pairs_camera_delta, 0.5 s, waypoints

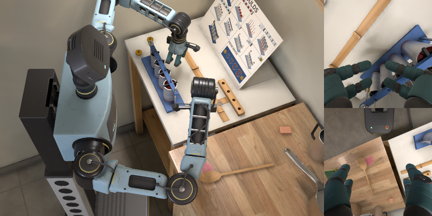R 123 58 1475, 0 53 85, -1 -85 53, 112, tips 19 -66 131, 19 66 131, -19 66 131, -19 -66 131. L 64 -204 1807, -2 53 85, -40 77 -49, 22, tips 19 20 110, 19 -19 109, -19 -19 109, -19 19 109. Base. Camera 1550, 0 -53 -85

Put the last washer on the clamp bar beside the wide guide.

R: position x=+0 y=+0 z=+0 rotation rx=+0.1 ry=+0.0 rz=+0.0 | L: position x=+141 y=+151 z=-1 rotation rx=+0.2 ry=-19.8 rz=-33.5 grip=+1 thumb thumb_x=+0 thumb_y=+0 thumb_z=+0 index index_x=+0 index_y=-1 index_z=+0 middle middle_x=+0 middle_y=+0 middle_z=+0 ring ring_x=+0 ring_y=+0 ring_z=+0 | base forward=+0 left=+0 turn_left=+0.0
